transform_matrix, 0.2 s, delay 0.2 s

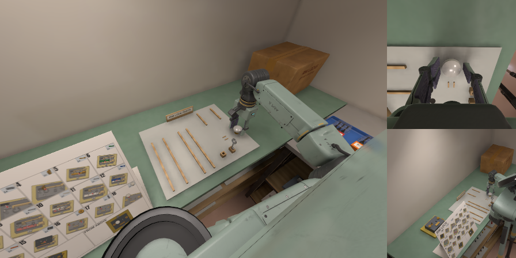R 508 -449 43, 0 1 -100, -100 -1 0, 52. Base. Head -30 48. Camera 224 -39 535, 58 -34 -74, -50 -87 0
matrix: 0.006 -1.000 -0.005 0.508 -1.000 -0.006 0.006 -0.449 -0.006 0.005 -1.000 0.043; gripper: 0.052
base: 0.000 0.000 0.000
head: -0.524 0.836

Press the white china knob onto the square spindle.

matrix: 0.006 -1.000 -0.005 0.507 -1.000 -0.006 0.006 -0.449 -0.006 0.005 -1.000 0.043; gripper: 0.031
